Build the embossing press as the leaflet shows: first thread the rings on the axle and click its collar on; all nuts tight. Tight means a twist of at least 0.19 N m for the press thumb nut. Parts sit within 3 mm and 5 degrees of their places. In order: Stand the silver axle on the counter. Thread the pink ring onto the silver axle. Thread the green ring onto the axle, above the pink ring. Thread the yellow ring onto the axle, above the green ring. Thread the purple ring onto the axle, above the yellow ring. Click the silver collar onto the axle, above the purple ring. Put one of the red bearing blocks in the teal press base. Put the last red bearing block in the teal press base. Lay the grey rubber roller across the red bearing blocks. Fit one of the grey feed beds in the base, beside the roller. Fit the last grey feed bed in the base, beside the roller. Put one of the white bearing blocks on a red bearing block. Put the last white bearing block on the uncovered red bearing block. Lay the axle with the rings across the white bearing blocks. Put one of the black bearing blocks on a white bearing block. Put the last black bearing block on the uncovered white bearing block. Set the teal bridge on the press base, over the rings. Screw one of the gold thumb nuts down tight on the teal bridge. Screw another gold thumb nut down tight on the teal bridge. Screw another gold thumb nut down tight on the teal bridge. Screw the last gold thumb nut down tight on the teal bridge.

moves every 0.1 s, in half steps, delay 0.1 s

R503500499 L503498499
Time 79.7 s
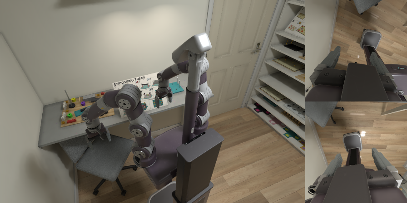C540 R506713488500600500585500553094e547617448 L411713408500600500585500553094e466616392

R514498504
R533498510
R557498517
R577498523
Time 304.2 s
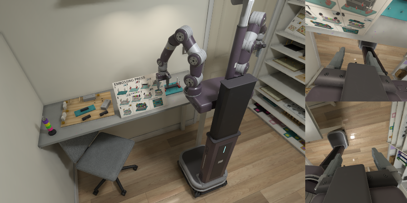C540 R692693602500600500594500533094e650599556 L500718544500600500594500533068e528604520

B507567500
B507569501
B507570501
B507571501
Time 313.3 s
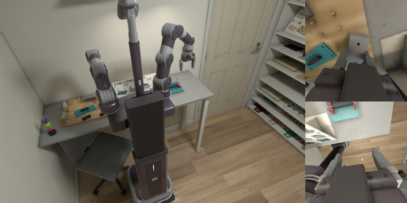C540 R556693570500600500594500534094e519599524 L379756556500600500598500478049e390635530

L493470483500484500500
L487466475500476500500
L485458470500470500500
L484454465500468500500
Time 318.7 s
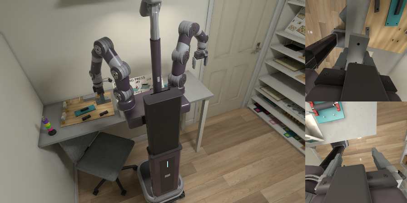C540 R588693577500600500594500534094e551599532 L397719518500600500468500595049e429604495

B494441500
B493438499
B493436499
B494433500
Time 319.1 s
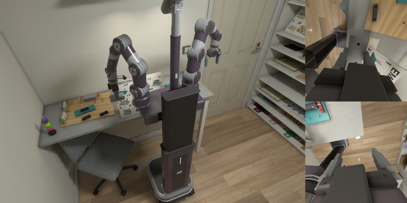C540 R615693584500600500594500534094e578599538 L424719525500600500468500595049e456604501

B494431500
B493430499
B493430499
B493430500
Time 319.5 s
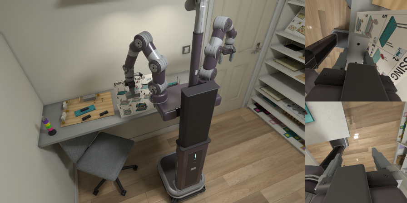C540 R645693591500600500594500534094e608599546 L454719533500600500468500595049e486604509

B493430500
B493431500
B493433499
B493434499
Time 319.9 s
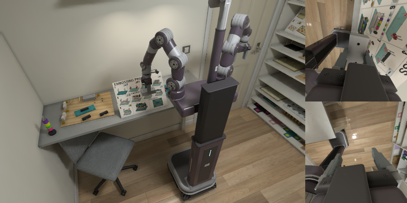C540 R675693599500600500594500533094e637599553 L484719540500600500468500595049e515604516

B494437500
B494440500
B494443499
B495447500
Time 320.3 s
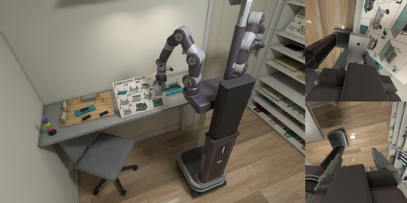C540 R702693605500600500594500533094e664599559 L510719547500600500468500595049e542604523

B495451500
B495456500
B496461500
B497466500
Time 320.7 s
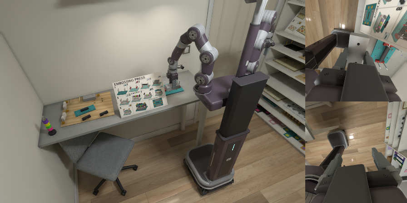C540 R721693610500600500594500533094e683599564 L530719551500600500468500595049e561604528

B497472499
B498477499
B499483500
B499489500
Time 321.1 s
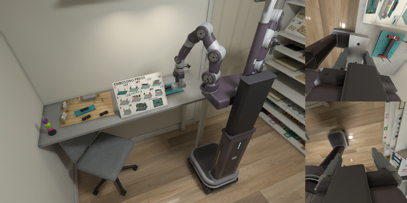C540 R731693612500600500594500533094e693599566 L540719554500600500468500595049e571604530

hold
hold
hold
hold
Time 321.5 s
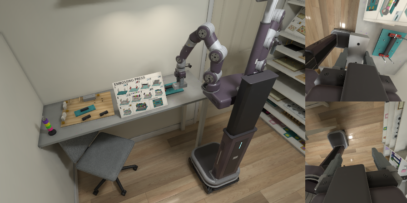C540 R732693612500600500594500533094e694599567 L540719554500600500468500595049e572604531

hold
hold
L498500518
L494504538
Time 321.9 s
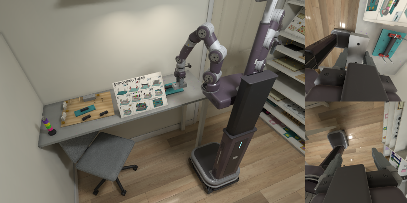C540 R732693612500600500594500533094e695599567 L541719556500600500468500595049e572605532

L490508558
L487510574
L488510578502498501500
L489510579
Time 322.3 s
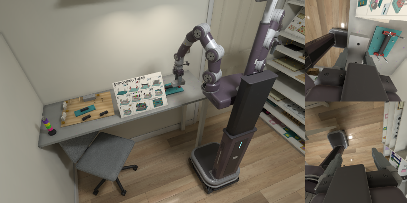C540 R732693612500600500594500533094e694599567 L538721571500600499467501595049e567608541

L489510579
L488510576
L486512575
L484512577503498499500
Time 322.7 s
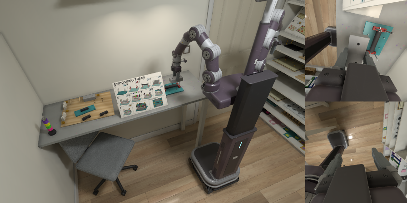C540 R732693612500600500594500533094e694599567 L536724588500600499467500594049e563614552

L480514575
L476518574502500501500
L476518574
L476518574
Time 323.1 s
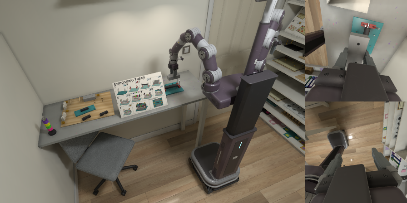C540 R732693612500600500594500533094e694599567 L531728605500600499467501594049e559623563

L474520574
L473524569
L477538558
L482554543
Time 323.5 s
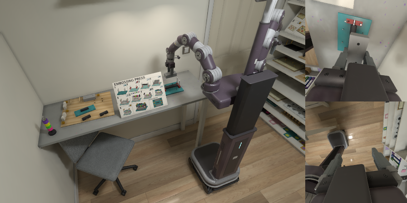C540 R732693612500600500594500533094e694599567 L526734620500600499467501594049e555635573

L490568524
L496572505
L499556497
L499536497
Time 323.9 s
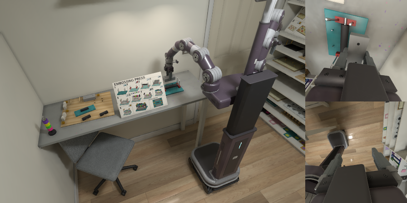C540 R732693612500600500594500533094e694599567 L524749623500600500467500594049e552646578

L499522497
L501518498
L501516498
L501514498
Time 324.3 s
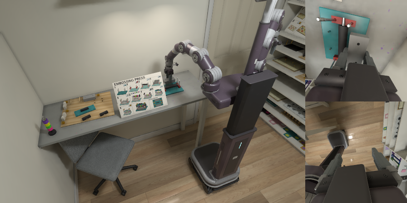C540 R732693612500600500594500533094e694599567 L524754623500600500467500594049e552650579

L501510496
L501506496
L499504497
L499504497
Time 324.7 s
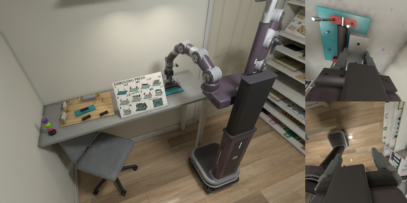C540 R732693612500600500594500533094e694599567 L524756623500600500467500594049e551651580

hold
L501498498
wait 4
L503498499
hold
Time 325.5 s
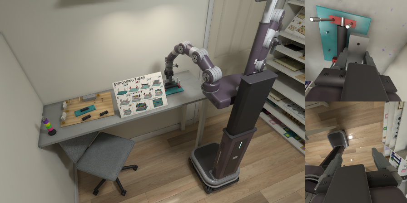C540 R732693612500600500594500533094e694599567 L524756623500600500467500594049e551652580

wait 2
L499498496
L497502495
L497506495
L499508496
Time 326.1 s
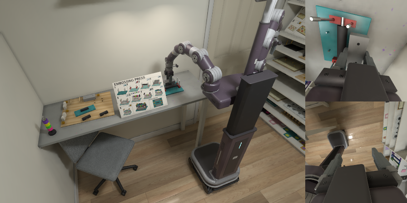C540 R732693612500600500594500533094e694599567 L524757623500600500467500594049e551652580

L499506496
L499504497
L501502498
L501502498
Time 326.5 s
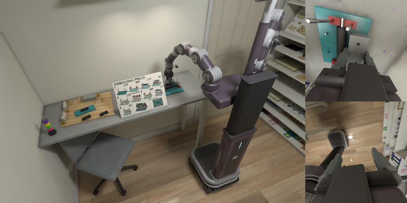C540 R732693612500600500594500533094e694599567 L524759623500600500467500594049e551653580

hold
L499502497
L501502498
L501502496
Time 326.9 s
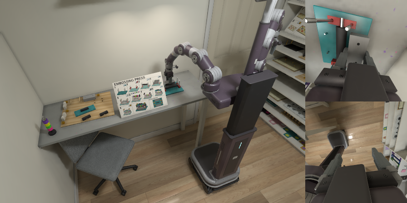C540 R732693612500600500594500533094e694599567 L524760623500600500467500594049e551654580

L501502496
L499502497
L501502498
L501502498
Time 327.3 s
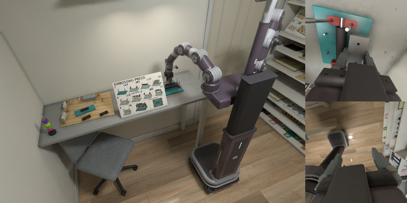C540 R732693612500600500594500533094e694599567 L524761623500600500467500594049e551655580

L501502498
L499502497
L499502497
L501502498
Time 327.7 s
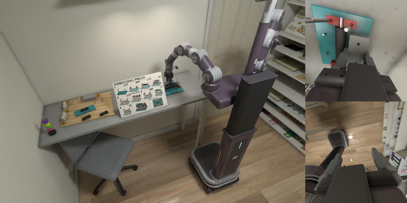C540 R732693612500600500594500533094e694599567 L524762623500600500467500594049e550656580

hold
L501500498
L499500497
L501502498
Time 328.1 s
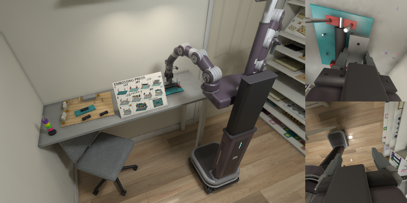C540 R732693612500600500594500533094e694599567 L524762623500600500467500594049e550656581

L501502498
L499498497
hold
L501498498
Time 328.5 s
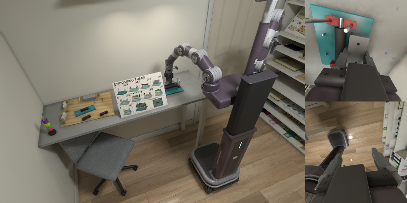C540 R732693612500600500594500533094e694599567 L524762623500600500467500594049e550656581

hold
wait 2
L499498497500500500514
L498498499500500500504
hold
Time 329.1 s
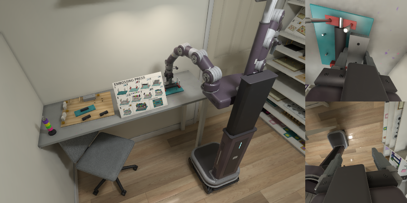C540 R732693612500600500594500533094e694599567 L524762623500600501467499594061e550656581

hold
hold
hold
L501496498
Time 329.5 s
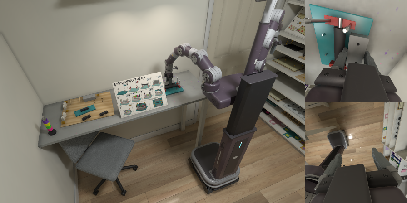C540 R732693612500600500594500533094e694599567 L524762623500600500467500594053e550656581

L501492498
L501488498
L501486498
L501482496
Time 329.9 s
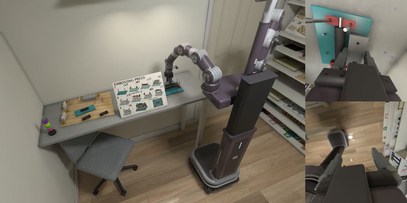C540 R732693612500600500594500533094e694599567 L524760623500600500467500594053e551654580

L501476496
L501464498
L501454498
L501448498
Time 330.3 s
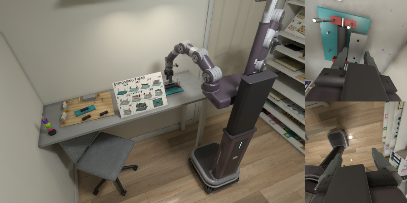C540 R732693612500600500594500533094e694599567 L524753623500600500467500594053e552649579

L501446498
L501446498
L499448497
L498448499
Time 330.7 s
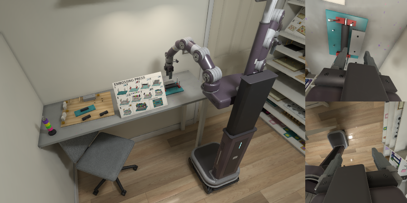C540 R732693612500600500594500533094e694599567 L524741623500600500467499594053e553641576

L501452498
L501470498
hold
hold
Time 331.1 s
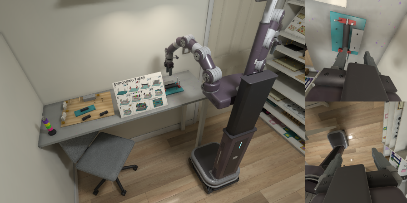C540 R732693612500600500594500533094e694599567 L524735623500600500467500594053e554637575

hold
L507492479
L513484458
L519478441500502500500
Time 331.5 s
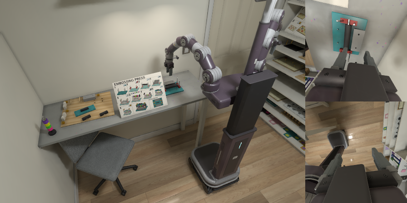C540 R732693613500600500594500533094e694599567 L525734619500600500467500594053e555634572

L523474428
L525474424500502500500
L523474423498502499503
L521476421
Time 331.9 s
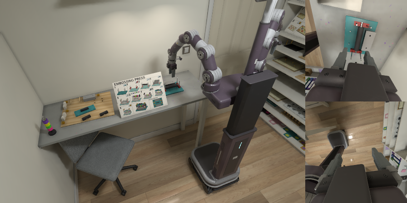C540 R732693612500600500594500533094e694599567 L531728603499600501468499595056e559622562

L518478418
L516480417
L514482416499500497505
L514482418
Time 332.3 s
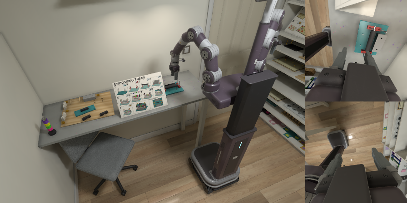C540 R732693612500600500594500533094e695599567 L534724586500600501468499595061e563614550

L516484419498500499503
L514484418
L514484416498500499503
L514484416
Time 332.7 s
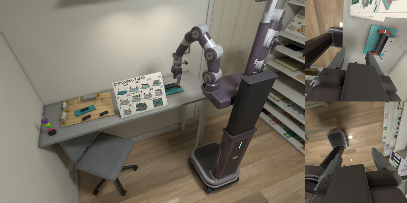C540 R732693612500600500594500533094e695599567 L538721568500600501468499595067e568608539

L513484420
L511488440
L506492462
L502496482
